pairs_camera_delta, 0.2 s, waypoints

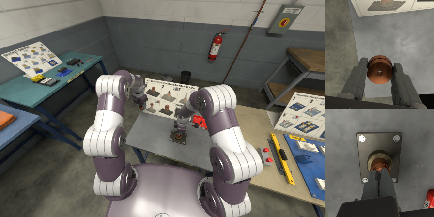R 117 166 760, 0 64 77, 11 -77 64, 6. L -151 -12 790, 1 65 76, 85 40 -35, 39. Base. Camera 773, 0 -65 -76

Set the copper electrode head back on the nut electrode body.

R: position x=+0 y=-1 z=-1 rotation rx=-0.1 ry=+0.0 rz=+0.0 grip=+20 | L: position x=+16 y=+8 z=-4 rotation rx=-0.1 ry=+1.3 rz=+1.5 grip=-13
